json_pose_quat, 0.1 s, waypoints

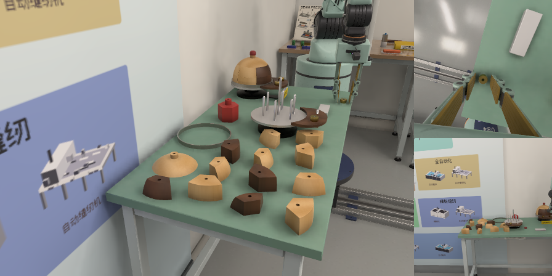R 451 9 27, -10 1 -99, -15 -99 0, 45. Base. Camera 1923 -397 512, -90 -12 -43, -12 99 -2
{"arm": {"position": [0.451, 0.009, 0.027], "rotation": [0.003, -0.996, 0.077, 0.051], "gripper": 0.045}, "base": [0.000, 0.000, 0.000]}

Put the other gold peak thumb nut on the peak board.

{"arm": {"position": [0.451, 0.009, 0.028], "rotation": [0.003, -0.996, 0.078, 0.050], "gripper": 0.005}, "base": [0.000, 0.001, 0.000]}
